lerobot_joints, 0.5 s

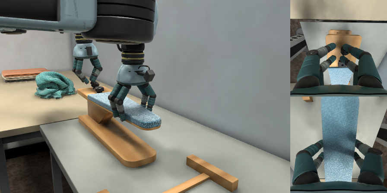R joints 87 11 -92 85 -93 86 62, 453 29 911, 0 0 -100, -97 -22 0, 62, tips 19 -38 131, 19 41 132, -19 43 132, -19 -42 131. L joints 60 87 -58 129 -93 90 55, 371 333 955, 6 1 -100, 97 23 6, 16, tips 16 18 131, 19 -14 131, -19 -14 131, -19 11 129. Torso joints 679. Base. Camera 269 -561 1115, 34 91 -25, 94 -34 1
{"right_j1.pos": 86.9, "right_j2.pos": 10.6, "right_j3.pos": -92.5, "right_j4.pos": 85.3, "right_j5.pos": -93.0, "right_j6.pos": 86.5, "right_j7.pos": 62.0, "right_grip.pos": 56, "right_thumb_x.pos": 18.5, "right_thumb_y.pos": -38.0, "right_thumb_z.pos": 130.8, "right_index_x.pos": 18.6, "right_index_y.pos": 40.5, "right_index_z.pos": 131.5, "right_middle_x.pos": -18.6, "right_middle_y.pos": 43.1, "right_middle_z.pos": 131.5, "right_ring_x.pos": -18.6, "right_ring_y.pos": -42.2, "right_ring_z.pos": 131.1, "left_j1.pos": 60.1, "left_j2.pos": 87.3, "left_j3.pos": -57.9, "left_j4.pos": 129.3, "left_j5.pos": -92.7, "left_j6.pos": 90.4, "left_j7.pos": 54.9, "left_grip.pos": 14, "left_thumb_x.pos": 16.1, "left_thumb_y.pos": 17.7, "left_thumb_z.pos": 131.4, "left_index_x.pos": 18.6, "left_index_y.pos": -14.3, "left_index_z.pos": 130.9, "left_middle_x.pos": -18.6, "left_middle_y.pos": -14.2, "left_middle_z.pos": 131.2, "left_ring_x.pos": -18.6, "left_ring_y.pos": 10.9, "left_ring_z.pos": 129.4, "t1.pos": 679.2, "forward.pos": 0.0, "left.pos": 0.0, "turn_left.pos": 0.0}

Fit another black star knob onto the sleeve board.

{"right_j1.pos": 86.9, "right_j2.pos": 10.5, "right_j3.pos": -92.5, "right_j4.pos": 85.4, "right_j5.pos": -93.1, "right_j6.pos": 86.5, "right_j7.pos": 62.1, "right_grip.pos": 43, "right_thumb_x.pos": 18.5, "right_thumb_y.pos": -17.8, "right_thumb_z.pos": 127.3, "right_index_x.pos": 18.6, "right_index_y.pos": 2.5, "right_index_z.pos": 122.5, "right_middle_x.pos": -18.6, "right_middle_y.pos": 1.8, "right_middle_z.pos": 121.5, "right_ring_x.pos": -18.6, "right_ring_y.pos": -1.9, "right_ring_z.pos": 121.1, "left_j1.pos": 60.3, "left_j2.pos": 81.6, "left_j3.pos": -57.0, "left_j4.pos": 121.7, "left_j5.pos": -91.8, "left_j6.pos": 95.1, "left_j7.pos": 80.2, "left_grip.pos": 28, "left_thumb_x.pos": 18.4, "left_thumb_y.pos": 24.1, "left_thumb_z.pos": 130.8, "left_index_x.pos": 18.6, "left_index_y.pos": -23.4, "left_index_z.pos": 130.9, "left_middle_x.pos": -18.6, "left_middle_y.pos": -23.6, "left_middle_z.pos": 131.2, "left_ring_x.pos": -18.6, "left_ring_y.pos": 24.4, "left_ring_z.pos": 131.1, "t1.pos": 679.2, "forward.pos": 0.0, "left.pos": -0.1, "turn_left.pos": 0.0}
